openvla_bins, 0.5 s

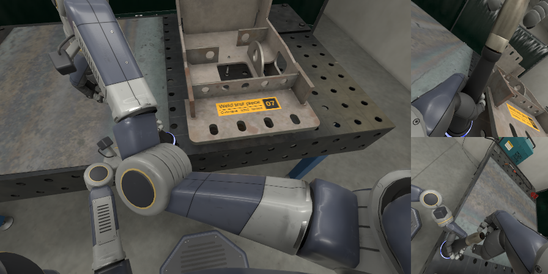R -236 -98 471, 29 44 85, -96 13 27, 17, tips 16 25 125, 16 70 126, 6 44 69, -10 41 62, -21 40 56. L -154 -38 625, 86 -27 44, 48 73 -49, 0, tips 16 -40 121, 21 -54 123, 5 -55 119, -12 -70 120, -27 -87 110. Head -9 56. Camera 641, 0 -55 -83

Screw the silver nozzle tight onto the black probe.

128 128 128 128 128 128 0 121 139 129 136 116 128 128 128 128 128 128 128 128 128 128 128 128 128 128 128 128 0 128 128 128 128 128 128 128 128 128 128 128 128 128 128 128 128 128
